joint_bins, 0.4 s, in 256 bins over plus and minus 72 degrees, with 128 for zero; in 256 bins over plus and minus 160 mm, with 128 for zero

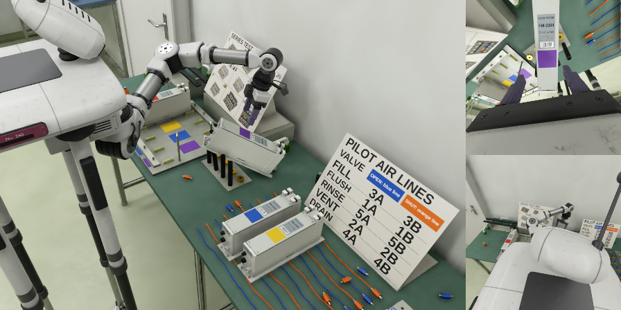R joints -38 110 83 92 63 111 -33, 701 -58 262, -24 16 -96, -41 -91 -5, 75. Torso joints 671. Base. Camera -15 -1045 1082, 42 64 -64, 84 -55 1

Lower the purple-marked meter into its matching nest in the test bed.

147 127 149 110 125 130 148 184 128 128 128 128
